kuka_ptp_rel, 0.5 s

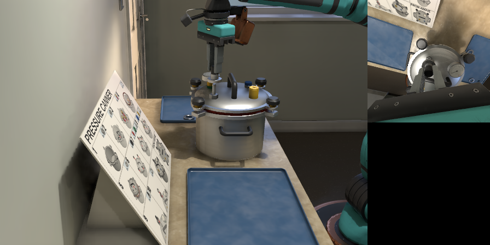R joints -4 -1 83 0 98 158, 633 38 1127, 0 0 -100, 43 -90 0, 21. Camera 820 1115 1439, -9 -91 -40, -100 9 0

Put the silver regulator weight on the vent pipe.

PTP_REL {A1 0.08, A2 -0.34, A3 2.64, A4 0.00, A5 -2.30, A6 -0.09}
GRIP(0.0)
